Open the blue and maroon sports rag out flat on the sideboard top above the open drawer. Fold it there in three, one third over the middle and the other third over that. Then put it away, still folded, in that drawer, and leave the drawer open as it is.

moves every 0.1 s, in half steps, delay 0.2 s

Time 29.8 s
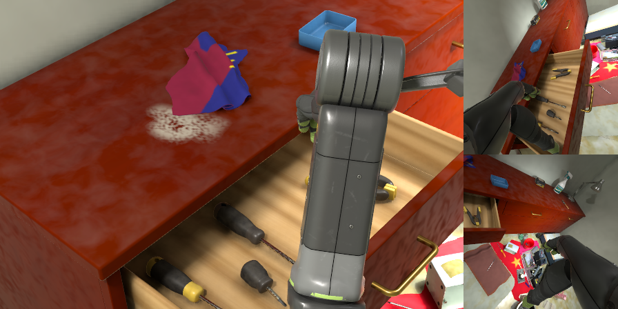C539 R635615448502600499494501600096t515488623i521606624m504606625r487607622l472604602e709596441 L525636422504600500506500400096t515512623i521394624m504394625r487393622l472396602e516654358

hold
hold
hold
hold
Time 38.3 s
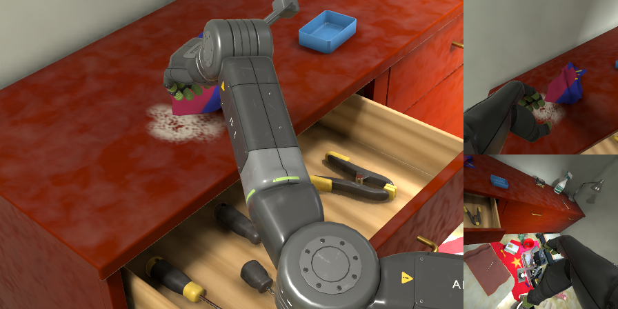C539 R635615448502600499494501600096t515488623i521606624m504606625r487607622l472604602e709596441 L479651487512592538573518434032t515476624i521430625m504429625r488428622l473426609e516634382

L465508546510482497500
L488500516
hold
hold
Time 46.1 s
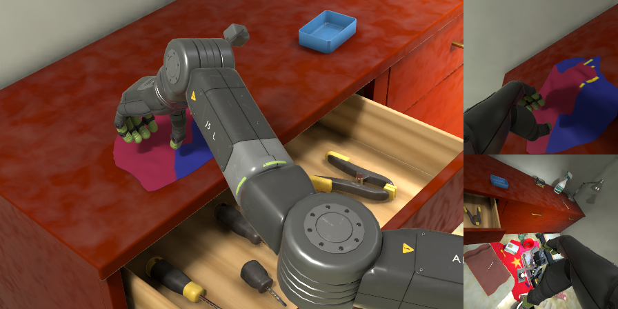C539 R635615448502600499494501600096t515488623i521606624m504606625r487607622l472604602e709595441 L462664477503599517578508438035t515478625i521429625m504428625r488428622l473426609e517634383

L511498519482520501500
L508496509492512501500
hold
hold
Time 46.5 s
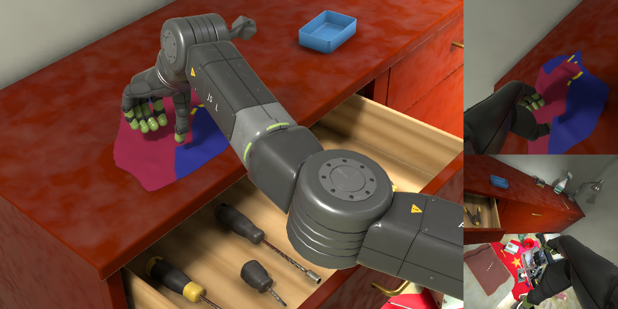C539 R635615448502600499494501600096t515488623i521606624m504606625r487607622l472604602e709595441 L465665482503600502567500426035t515478625i521429625m504428625r488428622l473426609e520629394

hold
L501510498500498500500
L500524497
L500532497500498500500
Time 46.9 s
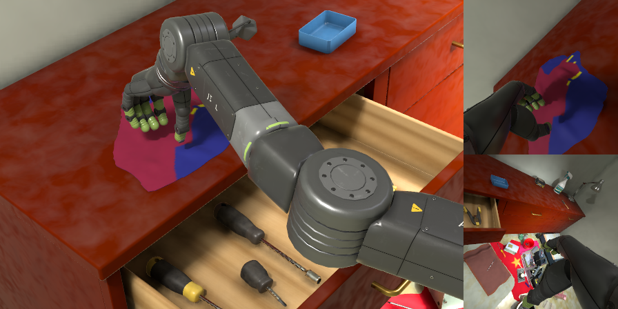C539 R635615448502600499494501600096t515488623i521606624m504606625r487607622l472604602e709595441 L465665482503600503567500425035t515478625i521429625m504428625r488428622l473426609e520629394

L501528496
L502518497
hold
hold
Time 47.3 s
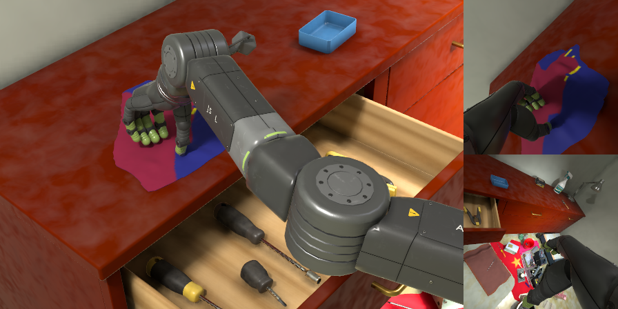C539 R635615448502600499494501600096t515488623i521606624m504606625r487607622l472604602e709595441 L464671481503600503567500426035t515478625i521429625m504428625r488428622l473426609e520631393

Lt500499499
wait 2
L502498497
hold
L502500497
L505500494
L513500487501498498500
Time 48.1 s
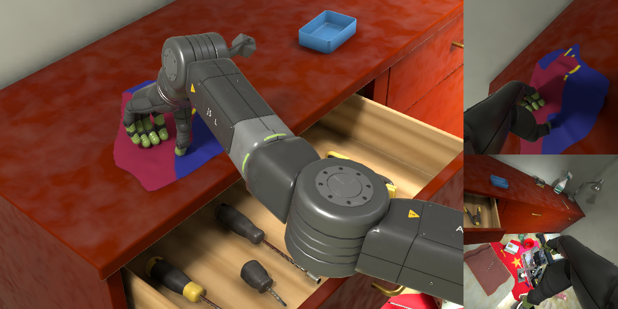C539 R635615448502600499494501600096t515488623i521606624m504606625r487607622l472604602e709595441 L464671482503600503567500426034t515478624i521429625m504428625r488428622l473426609e519631393

L520500477500496497500
L527500465498494499500t500501501
L529500459498494499500
L531500456500494500500
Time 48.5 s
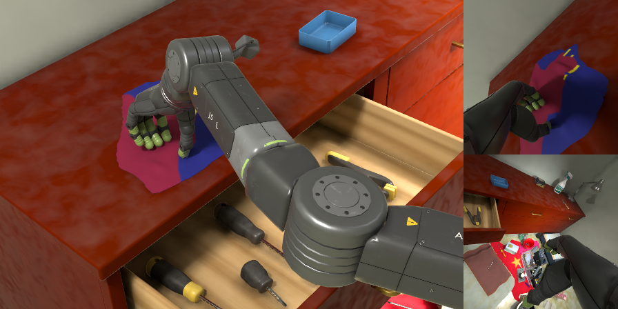C539 R635615448502600499494501600096t515488623i521606624m504606625r487607622l472604602e709595441 L467671479503600503568500427034t515477624i521428625m504428625r488428622l473426609e518633387

L531502456500492500500
L531502456498492499500
L528502461498494499500t500502500
L522502469498496499500
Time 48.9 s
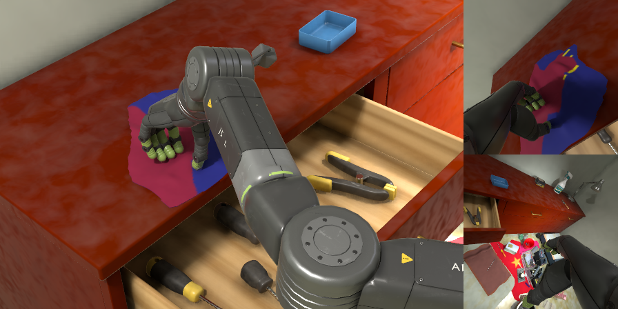C539 R635615448502600499494501600096t515488623i521606624m504606625r487607622l472604602e709595441 L472671471503600504572501431033t515476624i521428625m504428625r488428622l473426609e515638377

L514502478t500503500
L507500488500498500500
hold
Lt500502500
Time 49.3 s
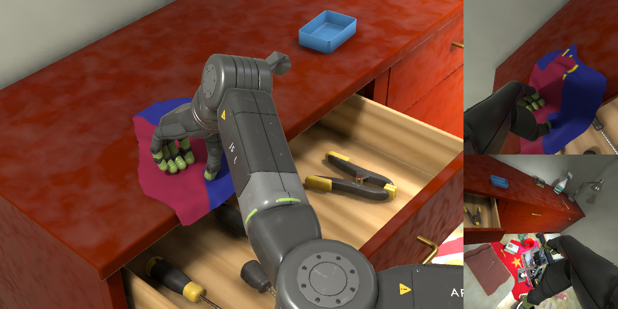C539 R635615448502600499494501600096t515488623i521606624m504606625r487607622l472604602e709596441 L476671466503600504574500432034t515477624i521428625m504428625r488428622l473426609e515641372

hold
hold
hold
hold
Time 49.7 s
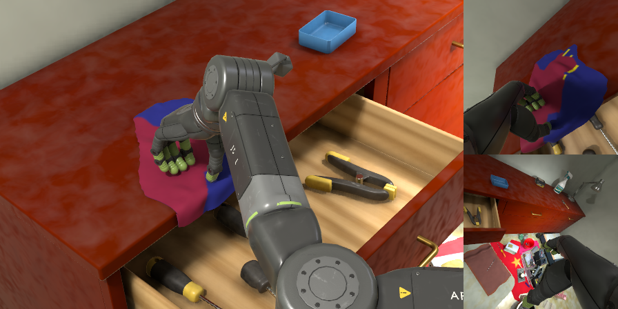C539 R635615448502600499494501600096t515488623i521606624m504606625r487607622l472604602e709596441 L476671466503600504574500433036t515479624i521428625m504428625r488428622l473426609e515641372

hold
hold
hold
Lt501500500
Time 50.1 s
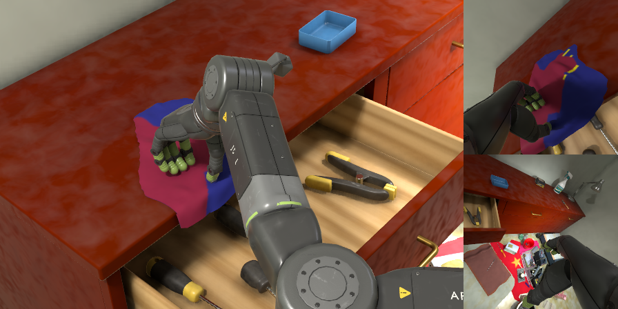C539 R635615448502600499494501600096t515488623i521606624m504606625r487607622l472604602e709595441 L476671466503600504574500433036t515479624i521428625m504428625r488428622l473426609e515641372

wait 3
Lm499501500
L501496498t500502500i500499500m499499500r500498500l500498500
L504484495503502502500t500508500i500492500m499492500r500493500l500493500
L507468490506502505500t500514500i501484500m500484500r500488500l500488500
L513456480514506511500t500516500i500483500m501483500r500486500l500486499
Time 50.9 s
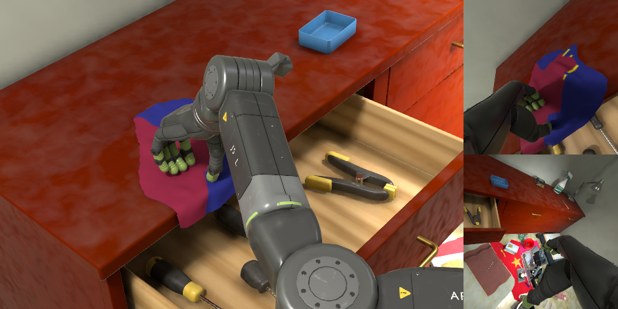C539 R635615448502600499494501600096t515488623i521606624m504606625r487607622l472604602e709596441 L476671466503600504574500433037t515479624i521428625m503428625r488427622l472425609e515641372

L518454473521510519500t500511500i500489500m501489500r500489500l500490499
L514466458526512522500i500496500
L508482443527512523500m500499500l500498500
L502494431527512521500
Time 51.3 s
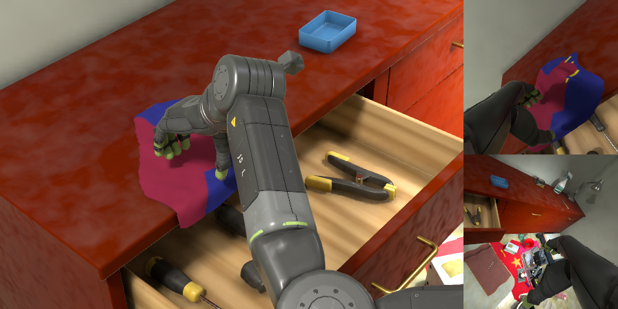C539 R635615448502600499494501600096t515488623i521606624m504606625r487607622l472604602e709595441 L478663462494599515569515430071t515495624i521410625m504410625r487411622l472409609e515650363

L500498427527514521500
L499502429527514521500e543588424
L499508432527514521500e552584426
L500516450526512522500
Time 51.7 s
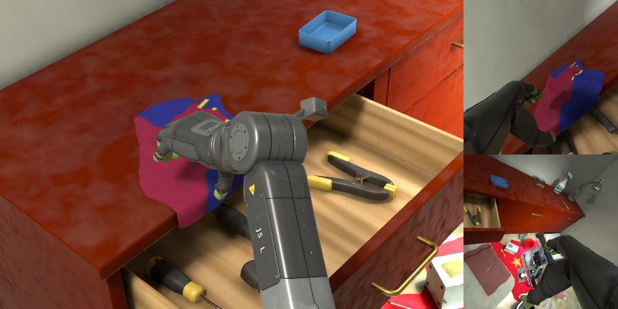C539 R635615448502600499494501600096t515488623i521606624m504606625r487607622l472604602e709596441 L478661449481592535559540429072t515497624i521410626m504410625r487410622l473410609e522670347

L500526470529512522500
L498536486529512522500
L498538496527514521500
L498526499519510515500
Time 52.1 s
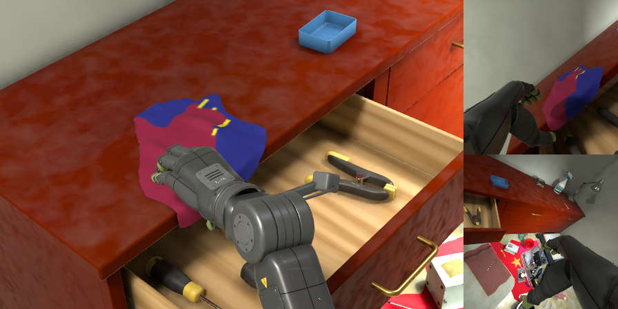C539 R635615448502600499494501600096t515488623i521606624m504606625r487607622l472604602e709596441 L478665441471579554544561435072t515497624i521410626m504410625r487410622l473410609e533684337

L498510499510504507500
hold
hold
hold
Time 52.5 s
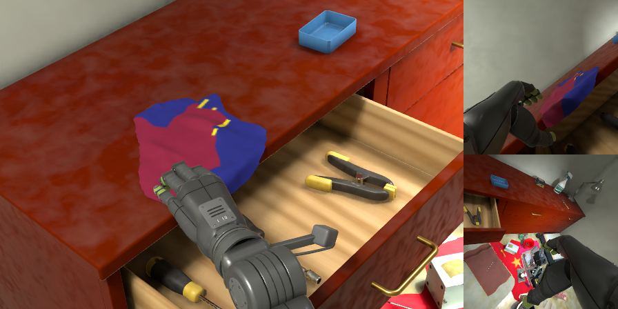C539 R635615448502600499494501600096t515488623i521606624m504606625r487607622l472604602e709596441 L477669441468569564535572440072t515497624i521410626m504410625r487410622l473410609e537689334

hold
hold
L501498498
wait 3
Le494480488
Le488458473
L501496498e484442465
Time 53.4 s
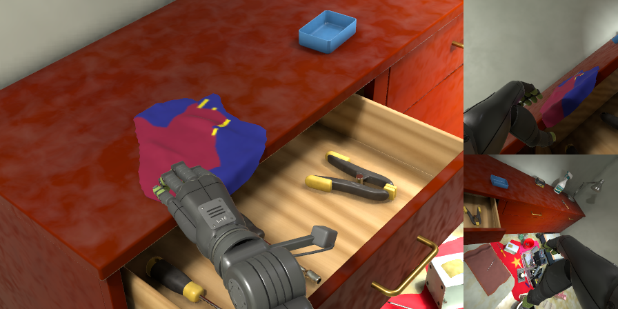C539 R635615448502600499494501600096t515488623i521606624m504606625r487607622l472604602e709596441 L477669441468570564535572440072t515497624i521410626m504410625r487410622l473410609e537687334

Le483440469
Le484438475
Le487442477
Le490446480
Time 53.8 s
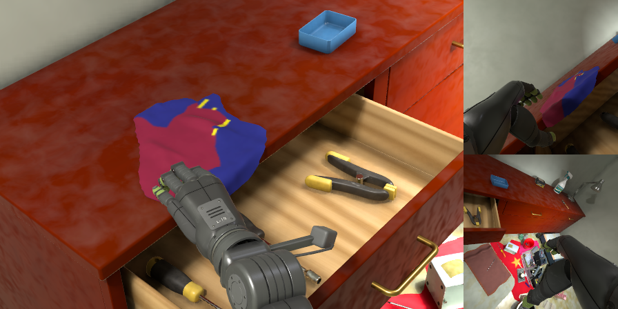C539 R635615448502600499494501600096t515488623i521606624m504606625r487607622l472604602e709596441 L477669441468570564535572440072t515497624i521410626m504410625r487410622l473410609e534676327

Le490450487
Le490452490
hold
Le496484499
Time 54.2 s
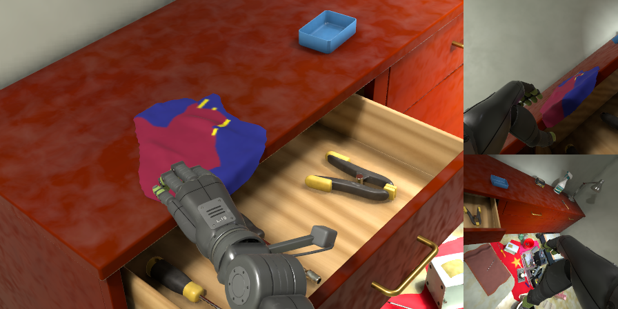C539 R635615448502600499494501600096t515488623i521606624m504606625r487607622l472604602e709595441 L477669441468570564535572440072t515497624i521410626m504410625r487410622l473410609e532667324

hold
hold
hold
L494518511
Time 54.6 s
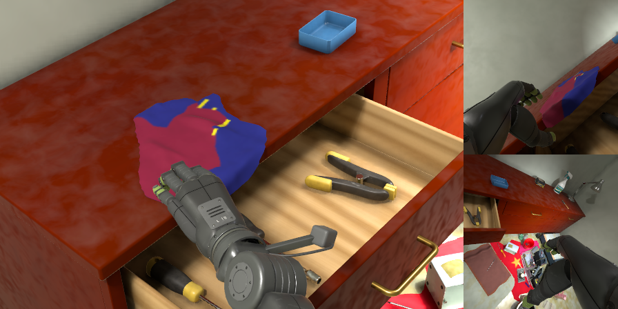C539 R635615448502600499494501600096t515488623i521606624m504606625r487607622l472604602e709596441 L477669441468570564535572440072t515497624i521410626m504410625r487410622l473410609e532663323

L486536522
L480536530
L480522533
L482506534
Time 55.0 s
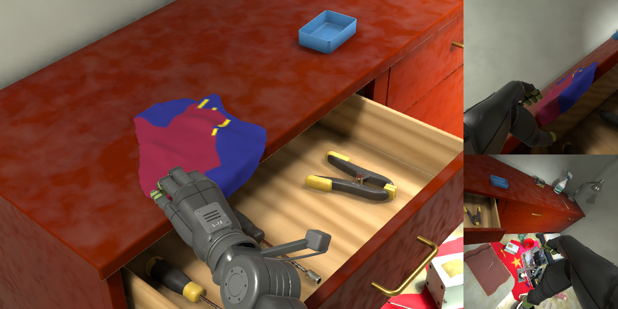C539 R635615448502600499494501600096t515488623i521606624m504606625r487607622l472604602e709596441 L474675445468570564535572440072t515497624i521410626m504410625r487410622l473410609e530667327

L486492532
L494476518
L503464502
L506458492
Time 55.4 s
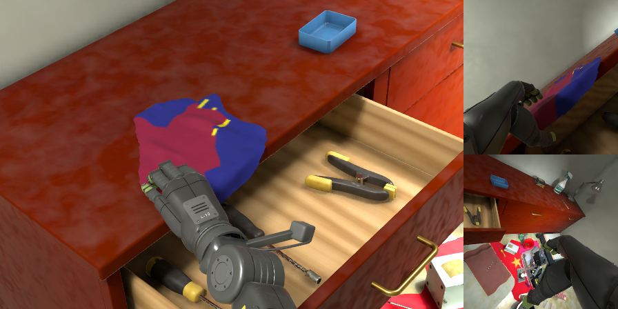C539 R635615448502600499494501600096t515488623i521606624m504606625r487607622l472604602e709596441 L471675452468570564535572440072t515497624i521410626m504410625r487410622l473410609e526666333

L509458492
L506472495
hold
hold
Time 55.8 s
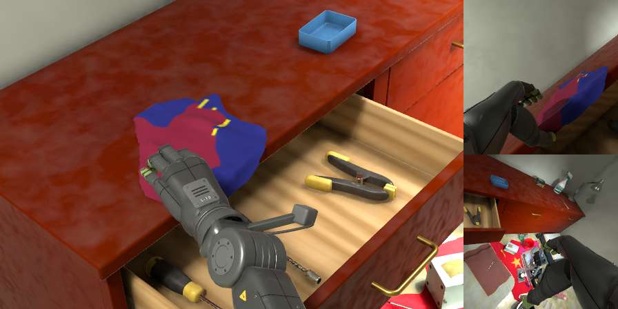C539 R635615448502600499494501600096t515488623i521606624m504606625r487607622l472604602e709596441 L472668450468570564535572440072t515497624i521410626m504410625r487410622l473410609e526663332

hold
L502496497
Lt500496500i500502500m500503500r500503500l500502500
L504498495t500494500i500504500m500505500r500505500l500504500
L505498494i500505500m500505500l500503500
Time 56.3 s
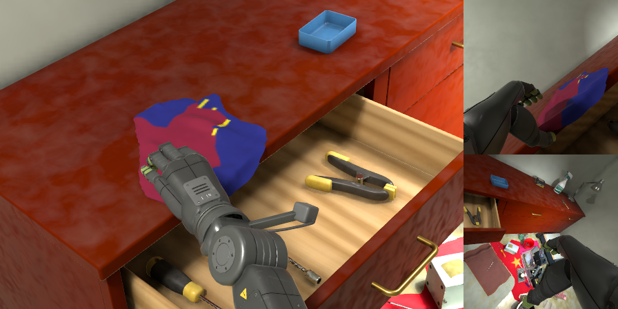C539 R635615448502600499494501600096t515488623i521606624m504606625r487607622l472604602e709596441 L472668450468570564535572440071t515496624i521410626m504411625r488411622l473411609e526663332

L504500491t500495500i500505500m500505500r500505500l499500499
L504500491t500495500i500505500m500505500r500505500l499497498
L504500491t500495500i500505500m500505500r500505500l499497498
L503500492t500496500i500505500m500505500r500505500l499492498
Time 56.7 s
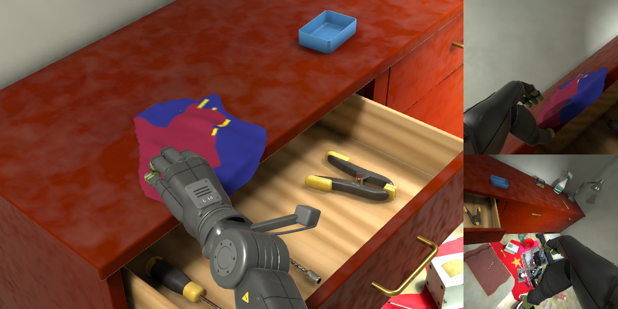C539 R635615448502600499494501600096t515488623i521606624m504606625r487607622l472604602e709596441 L472669449468570564535572440058t515489624i521417625m504417625r488417622l473418611e527663331

L503500492t500496500i500505500m500505500r500505500
L505498494t500496500i500505500m500505500r500505500
L506498492t500496500i500505500m500505500r500505500
L506498492t500496500i500505500m500505500r500505500
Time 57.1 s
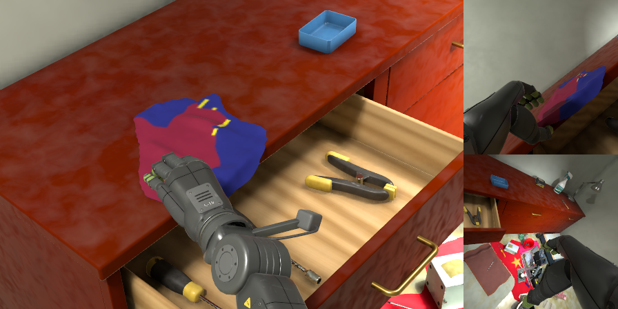C539 R635615448502600499494501600096t515488623i521606624m504606625r487607622l472604602e709596441 L473669448468570564535572440046t515484624i521423626m504423625r488424622l472410609e528664330

L506500492t500496500i500505500m500505500r500505500
L506500492t500496500i500505500m500505500r500505500
L506500492i500506500m500505500r500505500
L506500492t499497500i500506500m500505500r500505500
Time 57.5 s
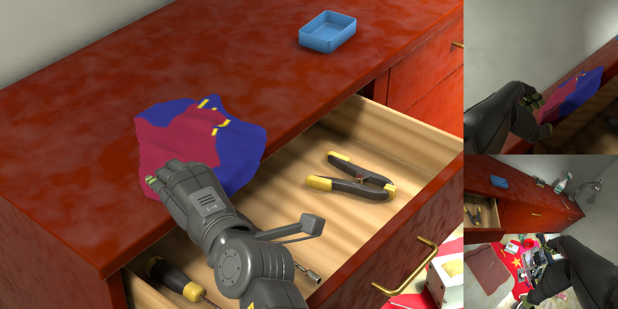C539 R635615448502600499494501600096t515488623i521606624m504606625r487607622l472604602e709596441 L474670447468570564535572440035t516479624i521429626m504430625r488430622l472410609e529664328

L505500494t499496500i500506500m500505500r500505500
L503500492i500506500m500505500r500505500
L504498495t500496500i500506500m500505500r500505500
Lt500496500i500506500m500505500r500505500
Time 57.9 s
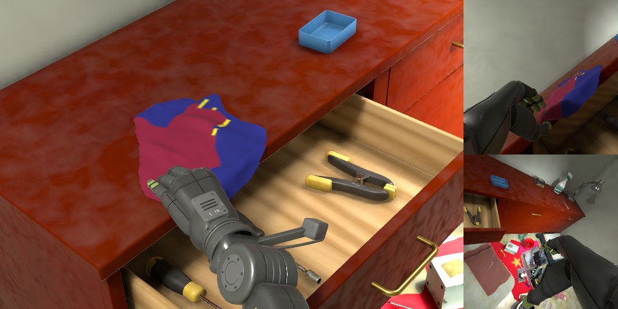C539 R635615448502600499494501600096t515488623i521606624m504606625r487607622l472604602e709596441 L474670445468570564535572440026t515476624i521436626m504435625r488435622l472410609e529665327

Lt500496500i500506500m500505500r500506500
Lt500496500i500506500m500505500r500506500
Lt500496500i500506500m500505500r500506500
Lt500496500i500506500m500506500r500506500
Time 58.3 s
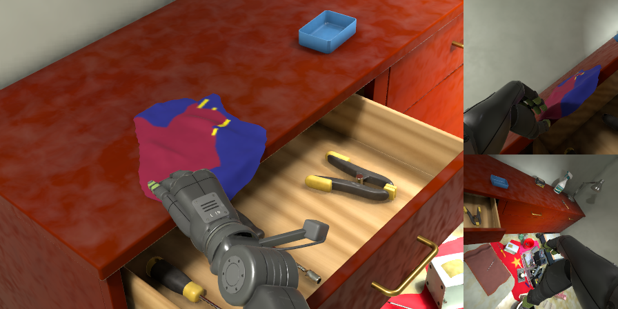C539 R635615448502600499494501600096t515488623i521606624m504606625r487607622l472604602e709596441 L475670445468570564535572440014t515471624i521444626m504442626r488443622l472410609e530665327

Lt500496500i500507499m500506500r500506500
Lt500496500i500506498m500506499r500506500
Lt500496500m500506500r500505499
Lt500495500
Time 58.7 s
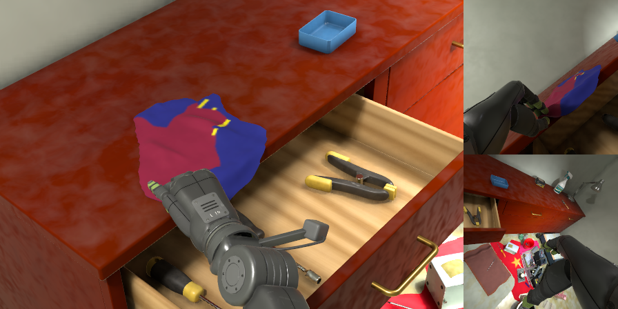C539 R635615448502600499494501600096t515488623i521606624m504606625r487607622l472604602e709596441 L475670445468570564535572440001t515466624i521452625m504449626r488450622l472410609e530665327

Lt500494500
Lt501493499
Lt501492498i499502500m500502499
Lt502487496i499505498m500504498
Lt502482494i499508497m500505497
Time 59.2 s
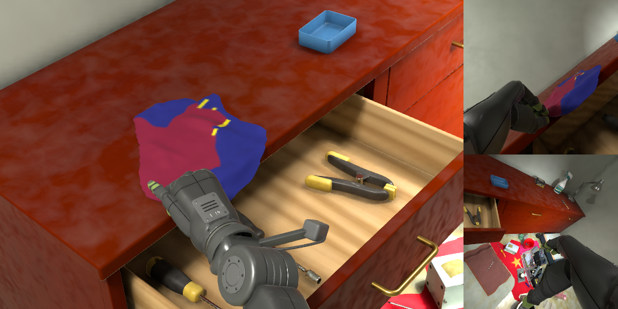C539 R635615448502600499494501600096t515488623i521606624m504606625r487607622l472604602e709596441 L475670445468570564535572440000t514465625i521453625m504453626r488453621l472410609e529665327

hold
hold
hold
hold
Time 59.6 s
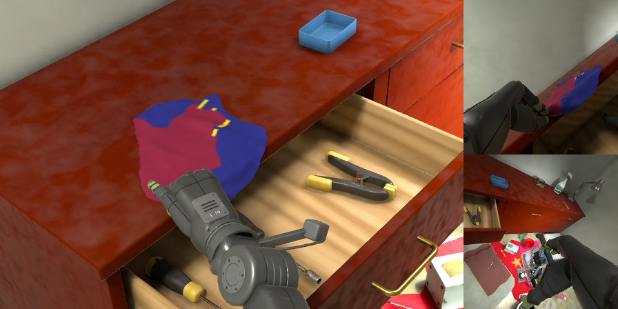C539 R635615448502600499494501600096t515488623i521606624m504606625r487607622l472604602e709596441 L475670445468570564535572440000t514464625i522453625m503453626r488453621l472410609e529665327

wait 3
L495472506485498496500
L490448520472498491500e464426533
L488438539464500490500e455436562
L485446546463500492500e455468589
L480460555465500493500e457480603
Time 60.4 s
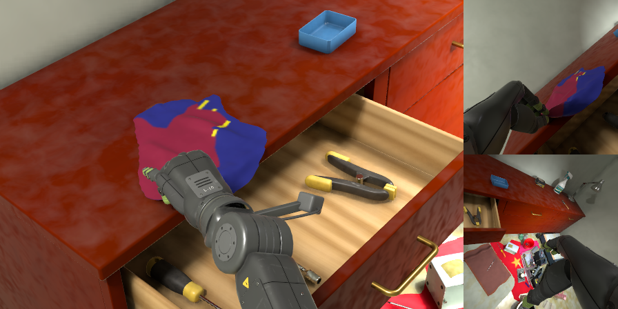C539 R635615448502600499494501600096t515488623i521606624m504606625r487607622l472604602e709595441 L473663449471580552539560430000t514464625i522453625m503453625r488453621l472410609e524654333

L477462563466500494500
L473472565466500494500
L475482566468500496500
L473490568468500496500
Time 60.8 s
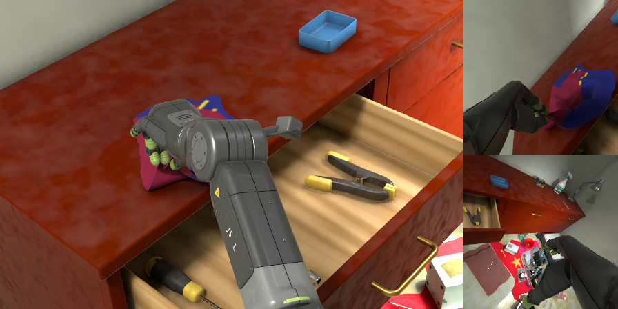C539 R635615448502600499494501600096t515488623i521606624m504606625r487607622l472604602e709595441 L468658461476592530541538417000t514464625i522453625m503453625r488453621l472410609e516648355

L475498569467502497500
L476510565464504498500
L479518554463504499500
L484524541463504499500
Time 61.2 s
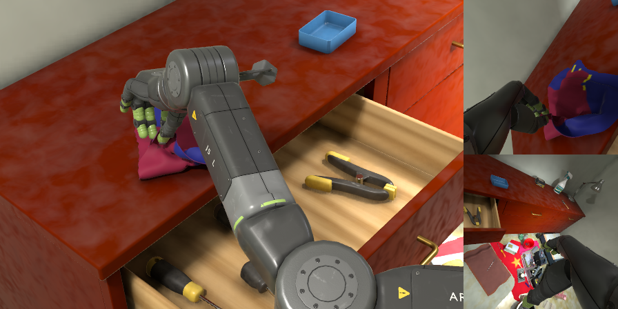C539 R635615448502600499494501600096t515488623i521606624m504606625r487607622l472604602e709595441 L462659474480598508540516410000t514464625i522453625m503454625r488453621l472410609e516638380

L491526528466504499500
L496516512477502500500
hold
hold
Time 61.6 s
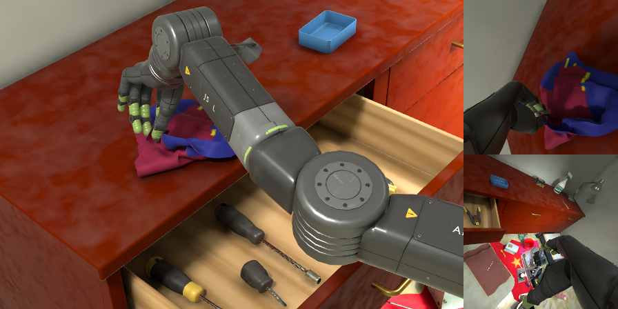C539 R635615448502600499494501600096t515488623i521606624m504606625r487607622l472604602e709595441 L460664481481597486537493407000t514464625i522453625m503454625r488453621l472410609e522632401

hold
hold
hold
hold
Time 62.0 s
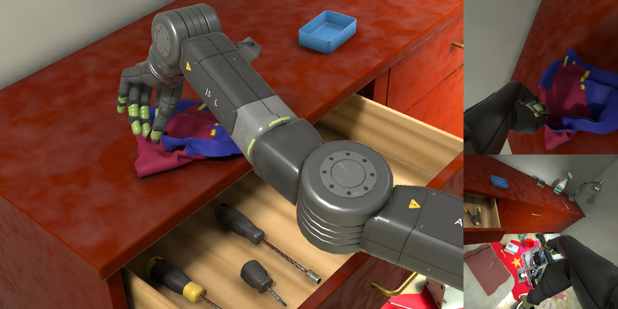C539 R635615448502600499494501600096t515488623i521606624m504606625r487607622l472604602e709595441 L460664480481597485537493407000t514464625i522453625m503454625r488453621l472410609e522632401

hold
hold
L507484485514500501500e482518458
L513472470529498502500e465532410
L519468449536498502500
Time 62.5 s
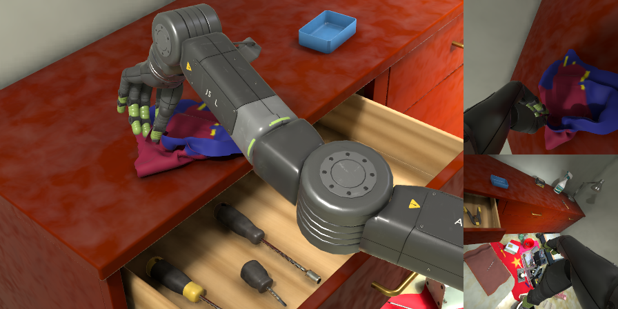C539 R635615448502600499494501600096t515488623i521606624m504606625r487607622l472604602e709595441 L460663480481597488537496407000t514464625i522453625m503454625r488453621l472410609e521633398

L526472439537500501500
L528484431533500500500
L529494429528500499500
L528502433526502499500
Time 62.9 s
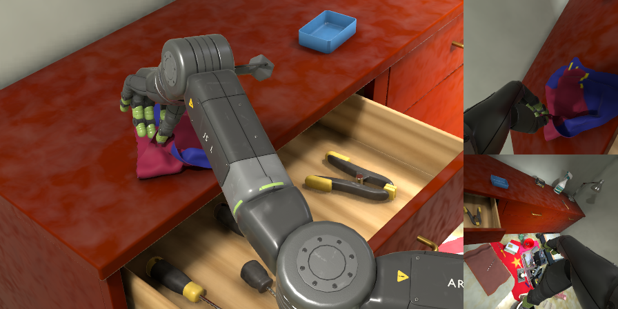C539 R635615448502600499494501600096t515488623i521606624m504606625r487607622l472604602e709595441 L464658469479597513538520410000t514464625i522453625m503454625r488453621l472410609e515642372

L527508432527502501500
L525512431527502501500e518540401
L527516432526504499500e527538402
L527524435527504501500e535538406
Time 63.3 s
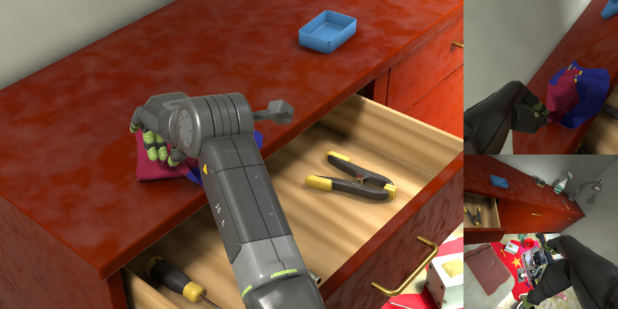C539 R635615448502600499494501600096t515488623i521606624m504606625r487607622l472604602e709596441 L469659458478593529537535414000t514464625i522453625m503454625r488453621l472410609e516648356

L526534439529504502500
L522546449532504502500
L516544462533506503500
L510532477522504501500
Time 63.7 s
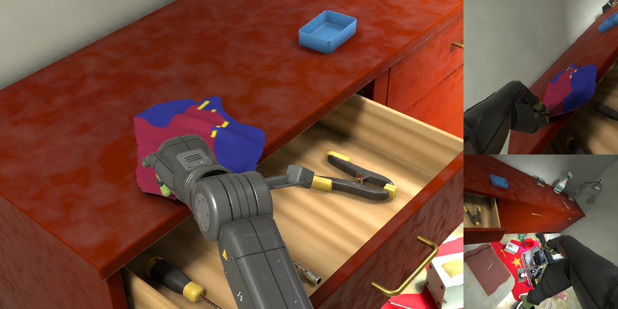C539 R635616448502600499494502600096t515488623i521606624m504606625r487607622l472604602e709596441 L474664446478585547535552422000t514464625i522453625m503454625r488453621l472410609e523657336

L504512491510502500500
hold
hold
hold
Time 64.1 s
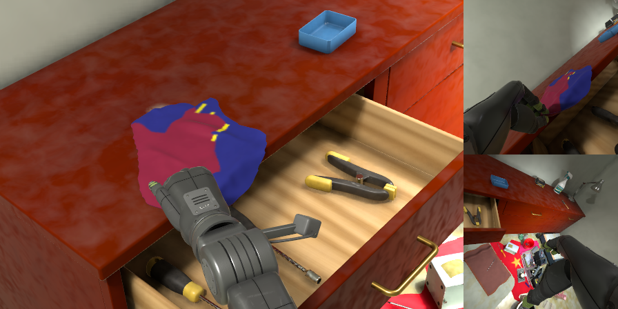C539 R635615448502600499494501600096t515488623i521606624m504606625r487607622l472604602e709596441 L476670443479578559532562429000t514464625i522453625m503454625r488453621l472410609e529664328

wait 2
L509482517484500498500
L516470535471500495500
L517464553464500495500
L512470560464498495500
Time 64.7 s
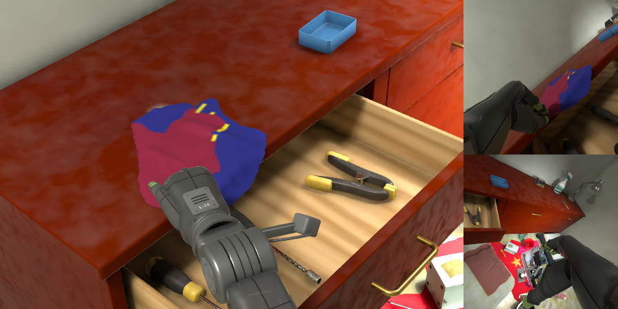C539 R635615448502600499494501600096t515488623i521606624m504606625r487607622l472604602e709596441 L476669443479580556533559427000t514464625i522453625m503454625r488453621l472410609e528663329

L505472566467500497500
L499476570468500498500
L492482572471500498500
L488486571471500498500
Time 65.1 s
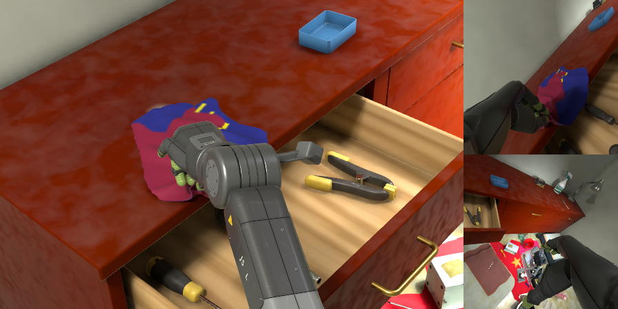C539 R635615448502600499494501600096t515488623i521606624m504606625r487607622l472604602e709596441 L478664457483593532535536413000t514464625i522453625m503454625r488453621l472410609e517651351

L482492569470502500500
L477496566468502498500
L473500562467502500500
L469500557467502500500
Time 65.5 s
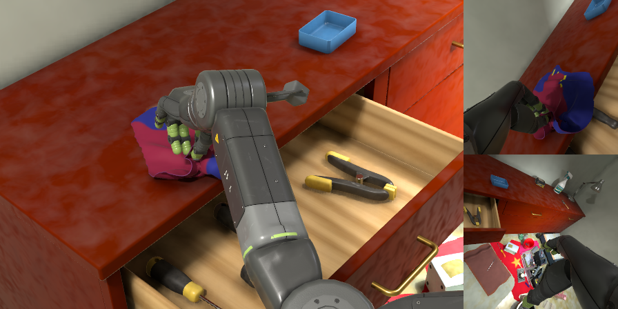C539 R635615448502600499494501600096t515488623i521606624m504606625r487607622l472604602e709596441 L475663471484598511534516407000t514464625i522453625m503454625r488453621l472410609e515641374

L469504544464504500500
L471506528467504500500
L481504511479504501500
hold
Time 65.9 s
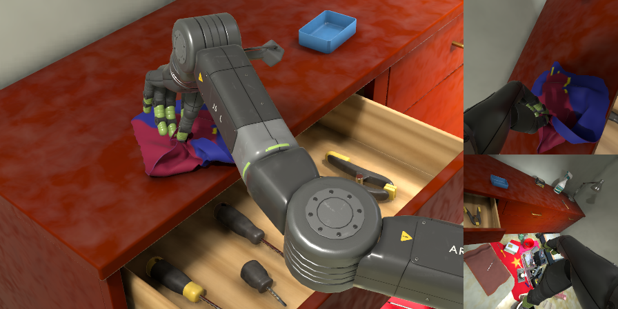C539 R635615448502600499494501600096t515488623i521606624m504606625r487607622l472604602e709595441 L469664480486598490532495406000t514464625i522453625m503454625r488453621l472410609e519634394

hold
hold
hold
hold
